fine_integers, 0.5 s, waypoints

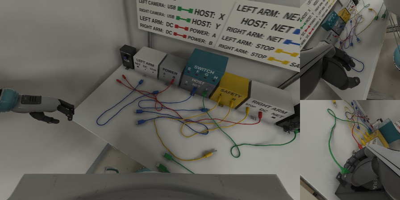R 315 -645 49, 9 -5 -99, 42 91 -1, 11, tips 16 35 124, 24 61 125, 7 60 125. L 315 322 151, 1 0 -100, -44 90 0, 28, tips 15 -25 124, 24 -68 126, 6 -68 125. Base. Head 0 55. Camera 124 1 547, 57 0 -82, 0 -100 0
31501,-64467,4909,6484,29688,-422,1071,1581,3502,12419,2428,6129,12501,670,6018,12523,31542,32209,15085,-7004,30565,-12,2833,1539,-2487,12403,2413,-6806,12555,623,-6834,12516,0,0,0,12,9646

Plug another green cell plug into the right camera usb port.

31243,-64299,5475,6695,29644,-377,1060,1607,3403,12436,2420,6284,12515,649,6124,12535,37076,26255,13608,-10091,29568,72,2836,1523,-2498,12402,2301,-6819,12578,705,-6841,12510,-7,16,5,46,9629
